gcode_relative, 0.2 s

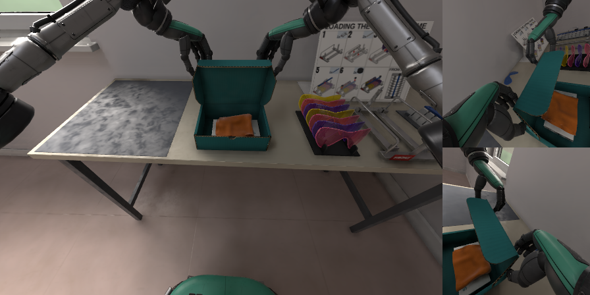R 686 -102 201, -7 23 -97, 75 65 10, 39, tips 13 19 124, 21 72 125, 4 73 125, -13 73 122, -28 75 109. L 683 97 200, -8 -24 -97, -76 64 -10, 40, tips 13 -18 124, 21 -73 125, 4 -73 125, -12 -74 121, -28 -76 109. Base. Head 3 34. Camera 192 5 392, 67 5 -74, 6 -100 -1

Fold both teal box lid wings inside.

T1 G91 G1 X-1.0 Y3.8 Z0.3 A0.0 B-0.2 C0.0 S36.6
T1 M100 (thumb) 1.2 1.1 0.1
T2 G91 G1 X-0.9 Y-4.0 Z0.2 A0.1 B-0.7 C-0.1 S36.6
T2 M100 (thumb) 1.1 -0.9 0.4
